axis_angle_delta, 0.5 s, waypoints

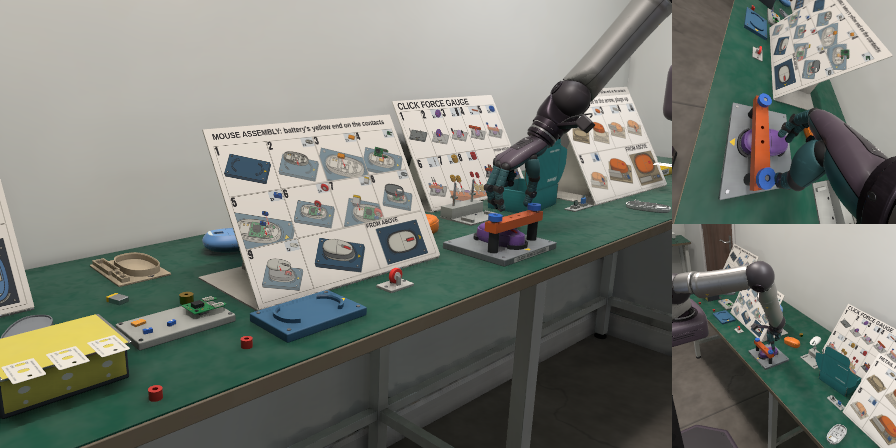R 482 -25 892, 1 -1 -100, 46 89 0, 52, tips 4 9 123, 24 76 125, 6 76 125, -10 40 66, -22 39 59. Base. Camera -228 1056 1187, 73 -63 -27, -65 -76 1

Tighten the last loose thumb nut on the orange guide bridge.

position: -1.5 -3.6 -0.2; rotation: 0.08 0.11 0.99 4.2; gripper: 5.0; thumb: 2.8 0.2 0.1; index: 0.0 0.0 0.0; middle: 0.0 0.0 0.0; ring: 0.0 0.0 0.0; little: 0.0 0.0 0.0
base: 0.0 0.0 0.0
